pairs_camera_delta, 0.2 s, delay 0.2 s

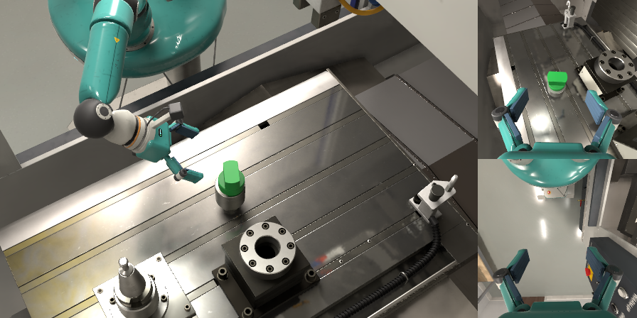R -647 -526 1331, -1 54 84, 52 72 -46, 96. L -83 -6 1182, 75 28 60, 12 83 -54, 96. Camera 1203, 1 -54 -84

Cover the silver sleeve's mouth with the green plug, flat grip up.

R: position x=+0 y=+0 z=+0 | L: position x=-14 y=-5 z=-12 rotation rx=+0.1 ry=+0.0 rz=-0.1
